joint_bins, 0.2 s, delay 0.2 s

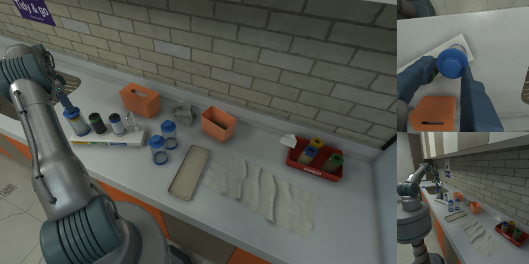R joints -63 61 52 0 67 78, 361 661 219, 0 0 -100, 25 97 0, 56. Torso joints 391. Base. Camera 49 -263 901, 56 33 -76, 53 -85 1

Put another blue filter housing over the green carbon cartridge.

132 112 154 128 118 107 159 128 128 128 128
